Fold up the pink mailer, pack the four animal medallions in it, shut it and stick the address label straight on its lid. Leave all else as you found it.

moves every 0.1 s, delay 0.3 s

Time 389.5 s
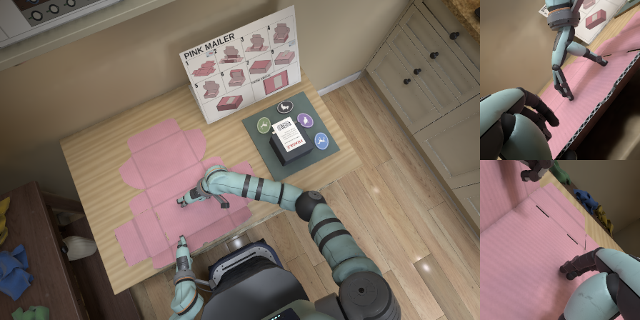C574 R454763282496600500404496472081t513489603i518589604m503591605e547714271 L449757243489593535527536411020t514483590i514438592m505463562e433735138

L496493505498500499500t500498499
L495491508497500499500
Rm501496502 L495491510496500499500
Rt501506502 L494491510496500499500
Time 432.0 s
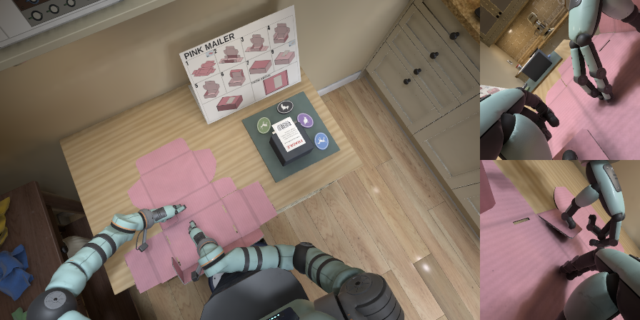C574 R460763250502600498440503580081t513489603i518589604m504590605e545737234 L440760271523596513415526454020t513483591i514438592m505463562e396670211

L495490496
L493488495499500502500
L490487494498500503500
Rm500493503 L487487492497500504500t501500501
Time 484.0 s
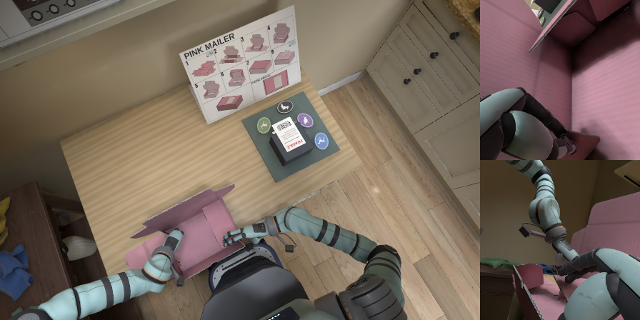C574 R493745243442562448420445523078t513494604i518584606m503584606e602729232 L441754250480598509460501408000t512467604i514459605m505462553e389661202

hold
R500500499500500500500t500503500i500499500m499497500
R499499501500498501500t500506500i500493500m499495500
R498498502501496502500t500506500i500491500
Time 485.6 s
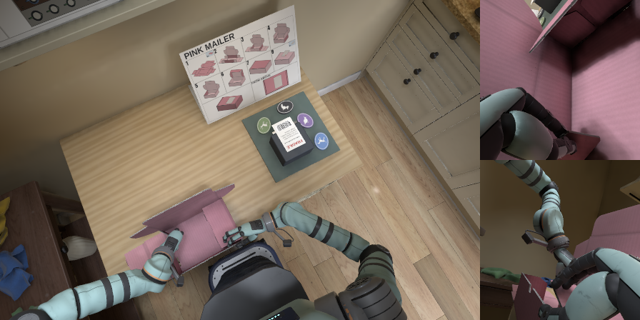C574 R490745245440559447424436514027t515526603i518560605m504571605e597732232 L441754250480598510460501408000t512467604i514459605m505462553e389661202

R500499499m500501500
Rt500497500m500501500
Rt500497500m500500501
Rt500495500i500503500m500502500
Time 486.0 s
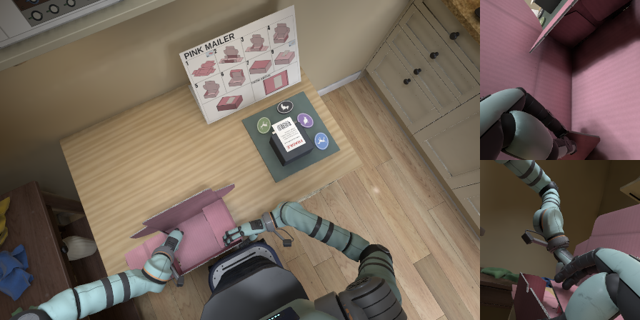C574 R490745245440559447424436514050t513510605i518572605m503572605e597732232 L441754250480598510460501408000t512467604i514459605m505462553e389661202

hold
Rm500502500
R499499499500500497500
R500499499500500500500 L500499499
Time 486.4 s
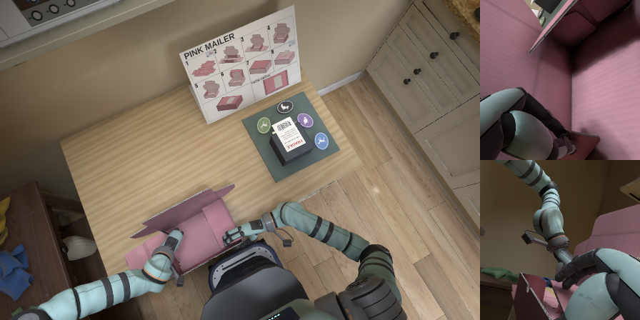C574 R490745245440559447424436514055t513506605i518573605m504574605e597732232 L441754250480598510460501408000t512467604i514459605m505462553e389661202

Lt506463476i508535474
hold
hold
hold
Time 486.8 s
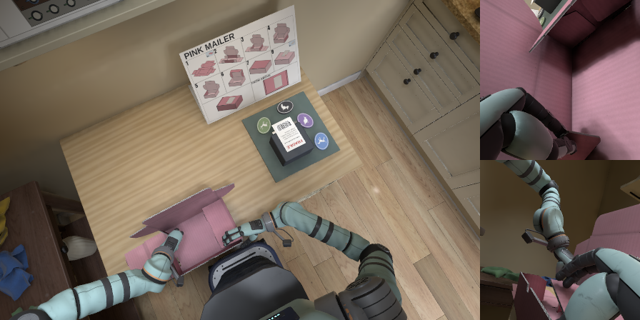C574 R490745245440559447424436514058t513504605i518575605m504575605e597731233 L441753250480598510460501408000t512467604i514459605m505462553e389661202

R501499500500500499500
R501499500500500497500
R501500500500500495500
R501501501500500494500m499498500
R501501501500499493500
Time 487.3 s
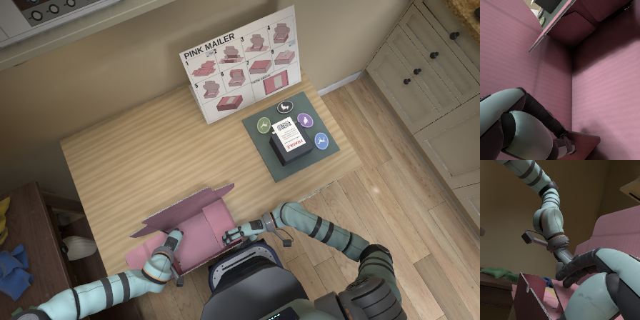C574 R490745245440560447424436514059t513504605i518575605m504576605e597731233 L441753250480598509460501408000t512467604i514458605m505462553e389661202

R501500501500499492500
R501500501500500492500m499497500
R501501501500500492500
R501501501500499491500m500497500
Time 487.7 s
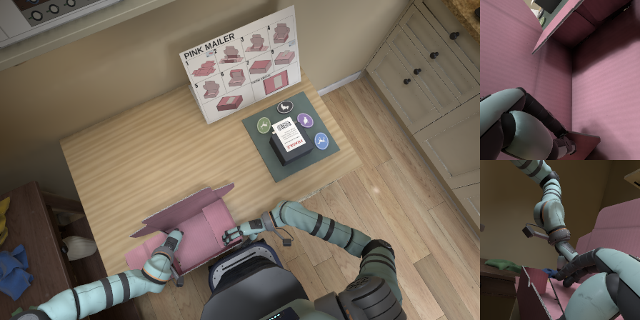C574 R491745245446564446419443514059t513504605i518575605m504576605e598729237 L441753250480598510460501408000t512467604i514458605m505462553e389661202

R501501502501498491500m500496500
R501501502502498492500
R501501503504497492500
R500501504505496493500m499496500
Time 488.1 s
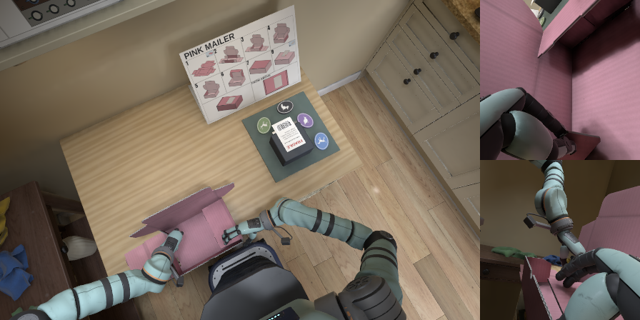C574 R491746246455571446412454513059t513504605i518575605m503576605e599726243 L441753250480598510460501408000t512467604i514458605m505462553e389661202

R500502504506495493500
R500502504506495493500
R500502504506495493500
R500501504506495494500
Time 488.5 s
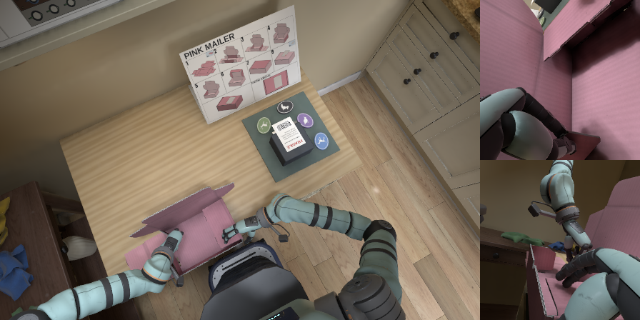C574 R492747247466578448407464507058t513504605i518575605m504575605e598723251 L441753250480598510460501408000t512467604i514458605m505462553e389661202

R499501504506494497500
R499501504506494499500
R499500504506494499500m498497499
R498500504505494499500m498498499
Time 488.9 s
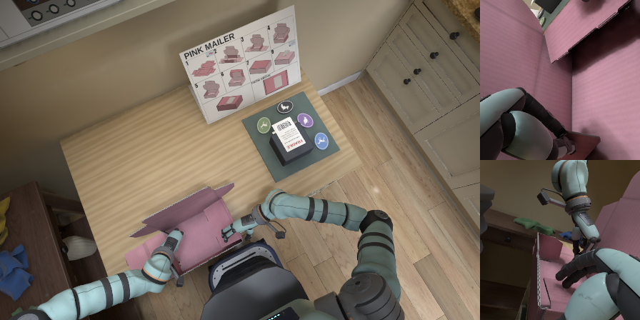C574 R492749249478585453404473496058t513504605i518575605m504574605e595719258 L441753250480598510460501408000t512467604i514458605m505462553e389661202

R498500505505494499500
R499500505506494500500m499499500
R499500505506494500500
R498501504506494499500
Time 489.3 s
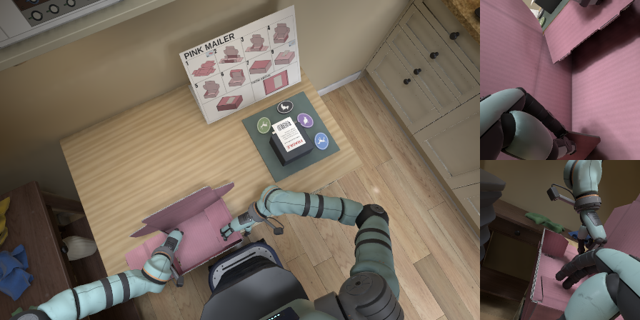C574 R491749251483589458404475485058t513504605i518575605m503573605e591718262 L441753250480598510460501408000t512467604i514458605m505462553e389661202

R498501504506494499500
R498500504505495500500m500499501
R498500504505497501500
R498501504505498501500
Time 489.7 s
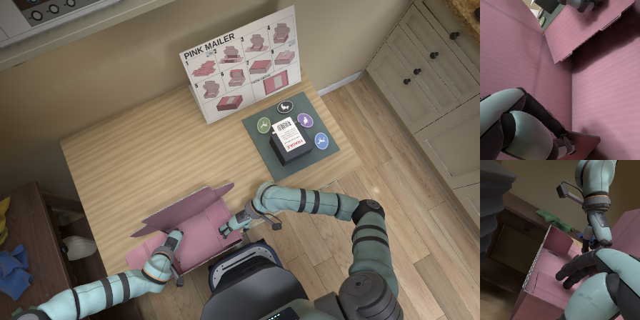C574 R490750254487593465406477473058t513504605i518575605m503574605e588717265 L441753250480598510460501408000t512467604i514458605m505462553e389661202

R498501504504498500500m500499500
R498500504504498500500
R498500503504498501500
R498501503504498501500m500498500
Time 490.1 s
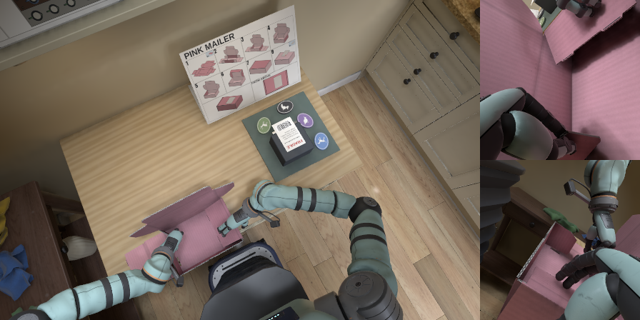C574 R489751256488595471408479466058t513504605i518575605m503575605e586716266 L441753250480598510460501408000t512467604i514458605m505462553e389661202

R498501503504498501500
R498501504504498501500
R498501504505498501500
R498501504505498501500
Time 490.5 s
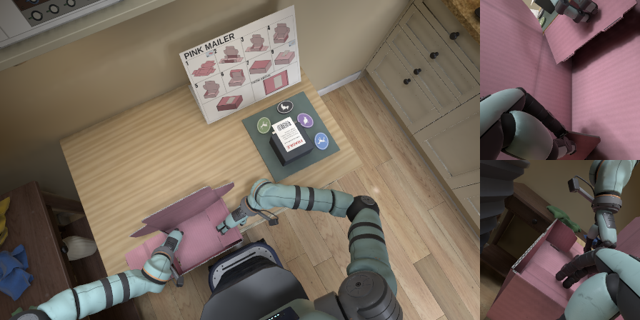C574 R488751258488597477410480462058t513504605i518575605m503575605e585716267 L441753250480598510460501408000t512467604i514458605m505462553e389661202

R498501504504499501500
R499501504504499501500
R499501504504498501500
R498501504504498500500
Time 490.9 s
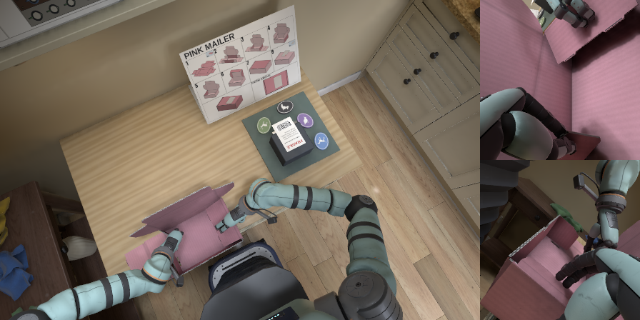C574 R487752260487598483411481458058t513504605i518575605m504575605e583716268 L441753250480598510460501408000t512467604i514458605m505462553e389661202

R498501504504498500500
R498501504504498501500
R498500503503499501500
hold
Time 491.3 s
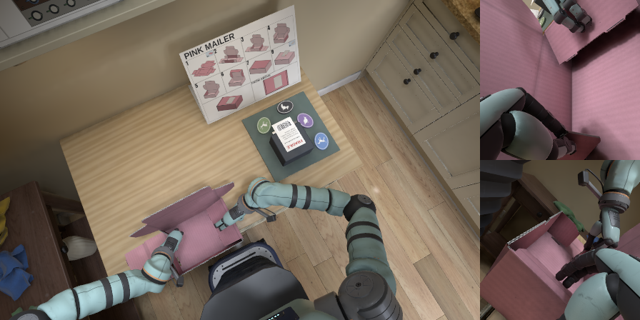C574 R486753262486598488413482454058t513504605i518575605m504575605e582716268 L441753250480598510460501408000t512467604i514458605m505462553e389661202

hold
R501500500i500498501
R503502500501500498500t500505500m500499500
R504504501502501497500i500499500m500500499
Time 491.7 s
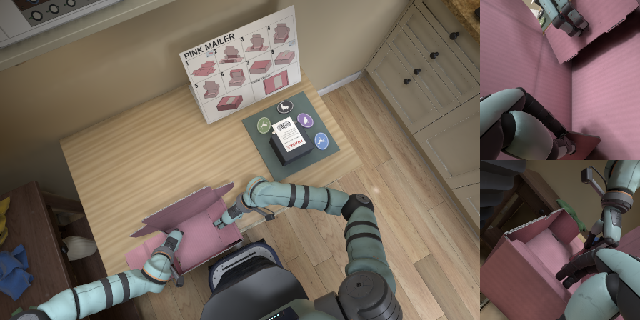C574 R485753264485599492414483452059t513504605i518575605m504575605e581716269 L441753250480598510460501408000t512467604i514458605m505462553e389661202

R504506502502501496500i500501500m500500499
R504506502502501496500t500504500m500499500
R504506502503501496500t500504500i500501500m500500501 L501500500
R505506501502501497500t500504500
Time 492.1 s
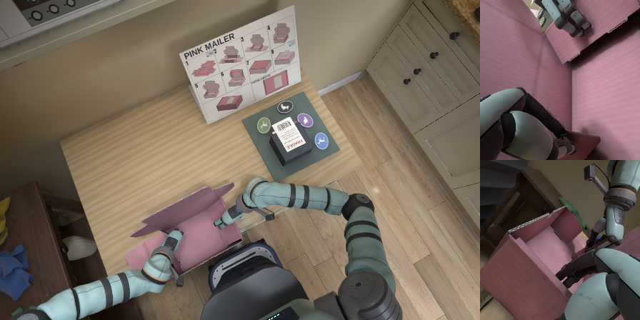C574 R486754264488599493413486452055t513507605i518575606m504575605e581716269 L441753250480598510460501408000t512467604i514458605m505462553e389661202

R503504500501500498500t500504500
R502501500m500499500 Lt508463476
Rt500503500m500499500
Rt500503500m500499500
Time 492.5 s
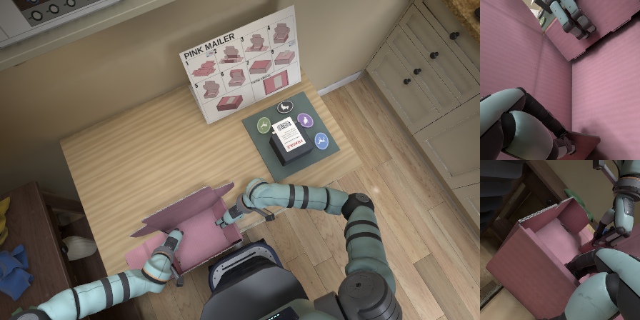C574 R487757265493600496412492453053t513511605i518577605m504577605e581715269 L441753250480598509460501408000t512467604i514458605m505462553e389661202

Rt500503500m500499500
Rt500503500m500499500
Rt499503500m500499500
Rm500499500
Rt500503500m500499500
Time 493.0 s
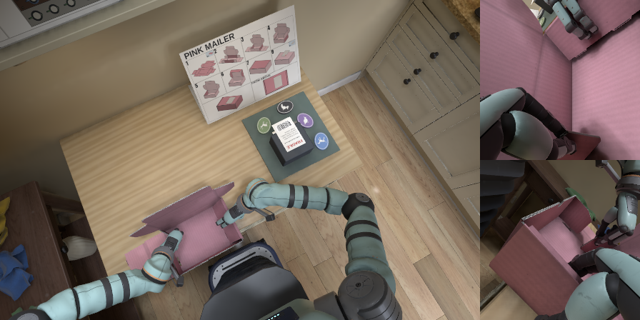C574 R488758265494600496412493453049t513516605i518577605m504577605e581715269 L441753250480598510460501408000t512467604i514459605m505462553e389661202

Rt500503500m500499500
Rt500503500m500499500
Rt500503500m500499500
Rt500503500m500499500
Rt500503500m500499500
Rt500503500m500499500
Rt500503500m500499500
Rm500499500
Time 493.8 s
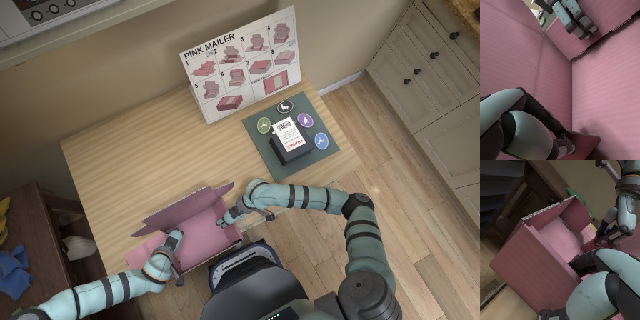C574 R488758265494600496412493453042t513523605i518577605m504577605e581715269 L441753250480598510460501408000t512467604i514459605m505462553e389661202

Rt500502500m500499500
Rt500502500m500499500
Rt500503500m500499500
Rt500503500m500499500
Rt500503500m500499500
Rt499503500m500499500
Rt499504500m500499500
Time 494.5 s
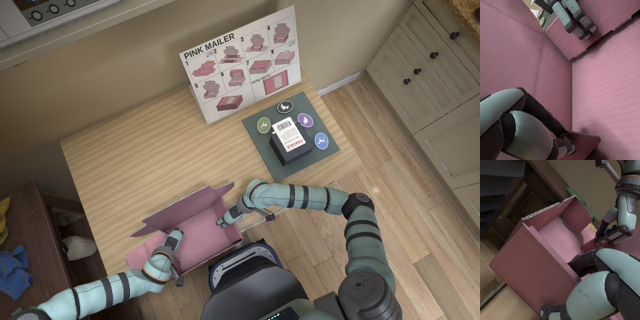C574 R488758265494600496412493453037t513527605i518577605m504577605e581715269 L441753250480598510460501408000t512467604i514459605m505462553e389661202

Rt501509497i500492501m500496500
Rt503523489i499481500m500490499
Rt505534479i499472497m500485498
Rt505533479i499475496
Rt504531480i500476494m500489498
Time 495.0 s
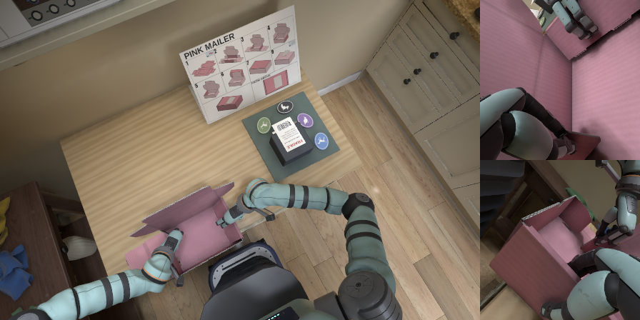C574 R488758265494600496412493453034t513530605i518576605m504577605e581715269 L441753250480598510460501408000t512467604i514459605m505462553e389661202

Rt504530481i500476494
Rt504531481
hold
Rt503530480i499479493m500491498
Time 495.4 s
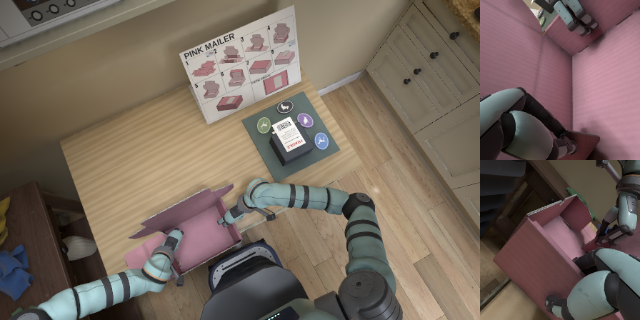C574 R488758265494600496412493453018t514537602i517567606m503568604e582715269 L441753250480598509460501408000t513467604i514459605m505462553e389661202

Rt502526483i499481493m500492498
Rt502526484
R499499499t503526483
R499502499
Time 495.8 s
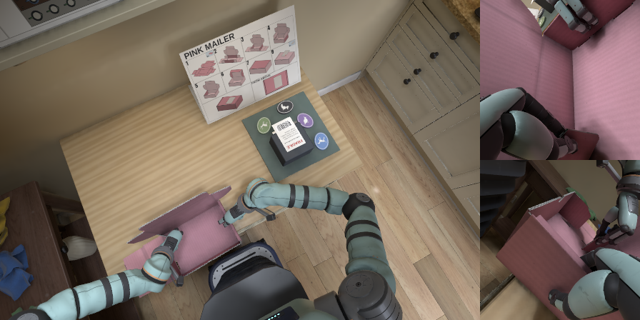C574 R488758265494600496412493453003t515545600i518560605m503561603e582715269 L440753250480598509460501408000t514467604i514459605m505462553e389661202

R499504499
R500505499
R500506499
R500506499
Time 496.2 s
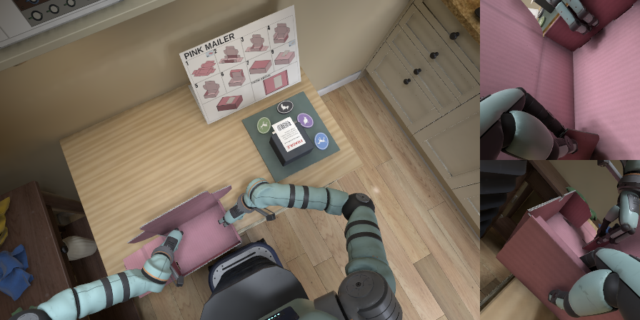C574 R488759265494600496412493453003t514544601i518560604m503561604e582715269 L440753250480598509460501408000t514467604i514459605m505462553e389661202

R500507499t504528480
hold
R500507499
hold
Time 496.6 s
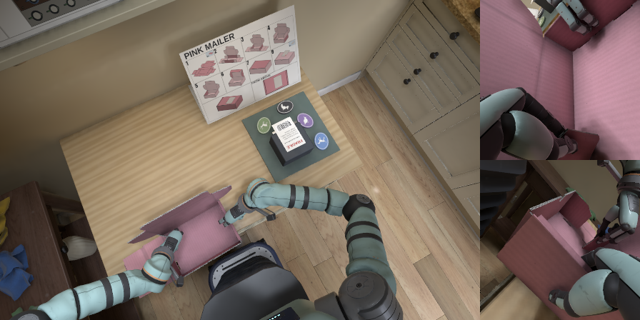C574 R488760265493600496412492453003t514545601i518560604m503561604e582716268 L440754250480597510460501408000t514467604i514459605m505462553e389661202

R499508498
hold
Lt505463476i509535473
hold
hold
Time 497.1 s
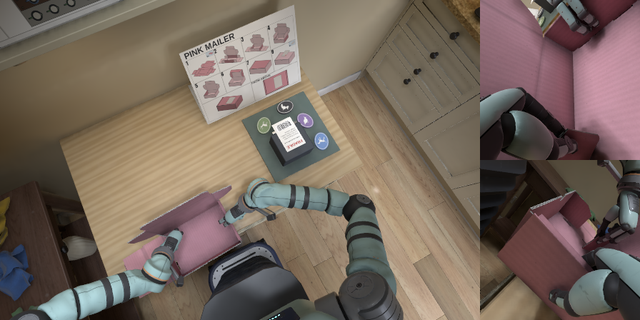C574 R488760265493600496412492453003t514545601i518560604m503561603e582716268 L440754250480597509460501408000t514467604i514459605m505462553e389661202

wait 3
Rt503523485i499484496m500494499
Rt502519489i500488498m500496500
Rt502516491i500490498m500497500
Rt502514493i500491499m500498500
R499507498t501512494i499492499
Rt501511495i499493499m500499500
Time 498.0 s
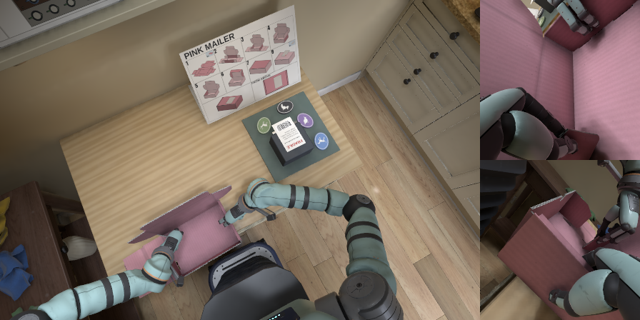C574 R488760265493600496412492453003t514545601i517561604m503562604e582716268 L440754250480597509460501408000t514467604i514459605m505462553e389661202

R500506498i500494499 Lt504463476
Rt501511495i500495499
R500505499t502510495
R500506499i500496499
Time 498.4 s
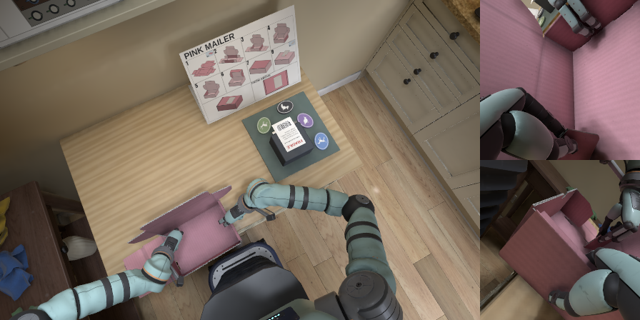C574 R488761265493600496412492453005t513544602i517561605m503562604e582716268 L440754250480598509460501408000t514467604i514459605m505462553e389661202

R500506498
R500506498
R500506498m501500500
R500507498
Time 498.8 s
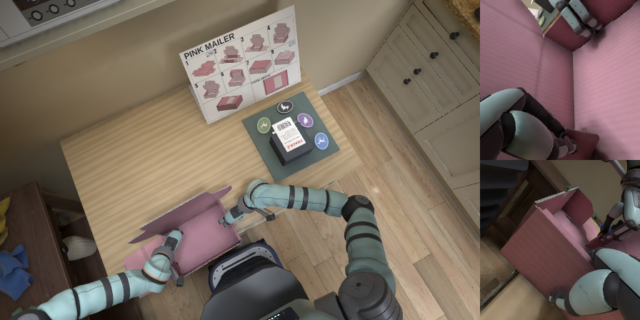C574 R488762265494600496412493453005t513544602i517561605m503562604e581717268 L440754250480598509460501408000t514467604i514459605m505462553e389661202

hold
R500507498t501510496
hold
R500508499
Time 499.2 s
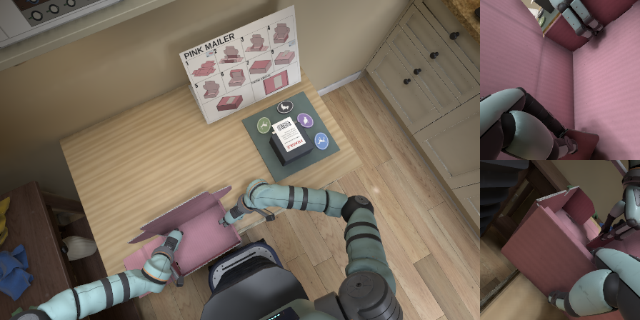C574 R488762265494600497412493453005t513543602i518560604m504562604e581717268 L440753250480598509460501408000t514467604i514459605m505462553e389661202

hold
hold
hold
hold
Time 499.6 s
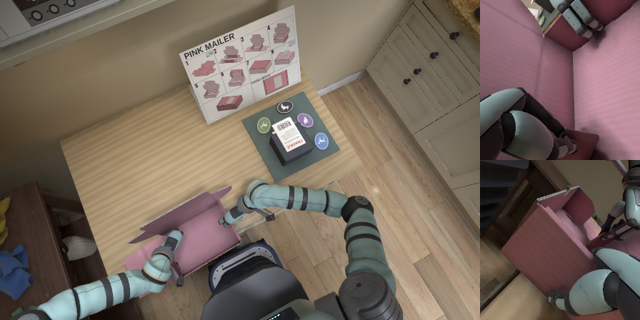C574 R488763265493600496412492453006t513543603i518560604m504562604e581717267 L440754250480598509460501408000t514467604i514459605m505462553e389661202

L500499500500500500500
Lt503463476i508536472
hold
hold
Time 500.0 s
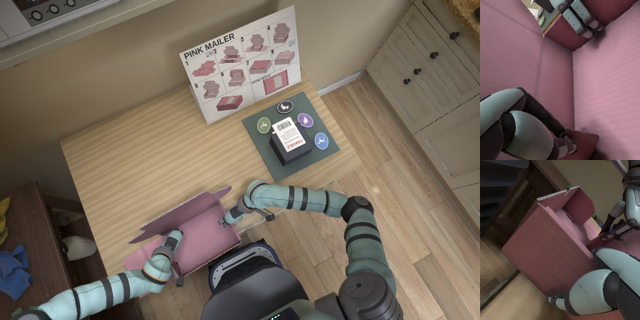C574 R488763265493600496412492453006t513543603i518560604m504562604e581717267 L440754250480598509460501408000t514467604i514459605m505462553e389661202

L500499500
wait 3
Lt501472486i506527483
Lt500491497i502509496
Lt500501500i500499500
Lt500501500i500499500
Lt500501500i499499500
Lt500502500i499498500
Lt500505499i499493499m500501502
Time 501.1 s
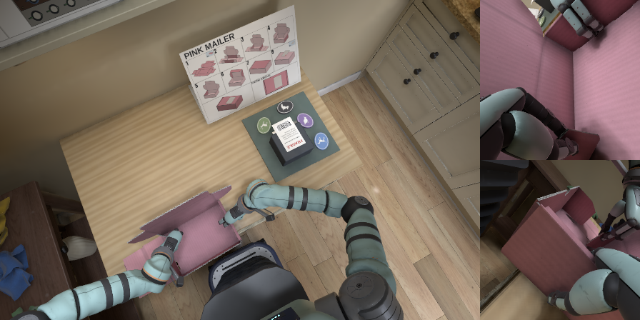C574 R488763265493600496412492453006t513543603i518560604m504562604e581717267 L440753250480598509460501408000t513469605i515457605m505462553e389661202

Lt500512499i499486499m500500502
Lt499518499i499482500m500501506
Lt499524499i499481501m500500504
Lt499517500i499486501
Lt500506500i500492500m500500504
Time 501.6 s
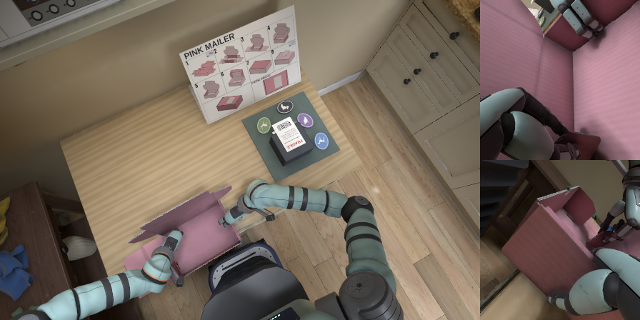C574 R488763265493600496412492453006t513543603i518560604m504562604e581717267 L440753250480598509460501408006t513475604i514451605m505463554e389661202

Lt500498501
hold
L499498498
L498494493502501498500t501498500m500500501
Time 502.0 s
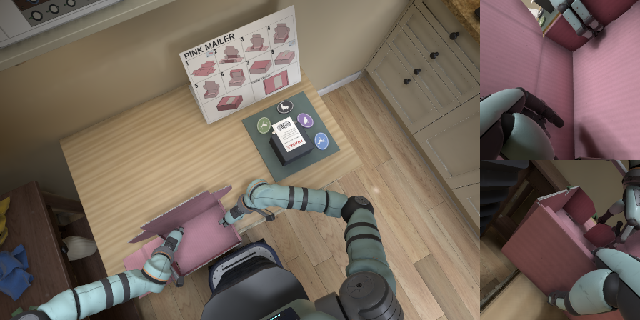C574 R488763265493600496412492453006t513543603i518560604m504562604e581717267 L440753250480598509460501408036t512496604i512431606m505463559e389661202

L496489487503503496500t500499500
R500507498 L493485483503504495500
L491482482503504495500
L490479482503504495500
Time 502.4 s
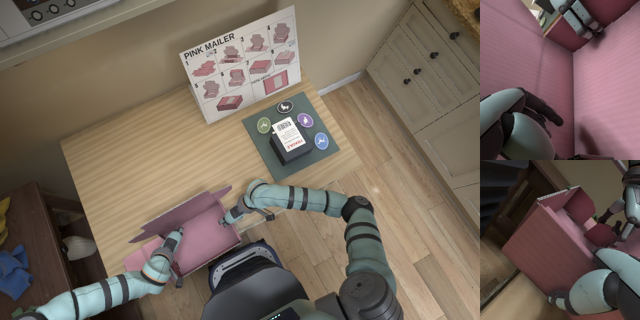C574 R488763265493600496412492453006t513543603i518560604m504562604e581717267 L440753249481598511460502408034t512493605i513430605m505463562e388661200

L489478481504505494500t500499500
L487483480505506493500
L484490478505506492500
L481496474506507491500
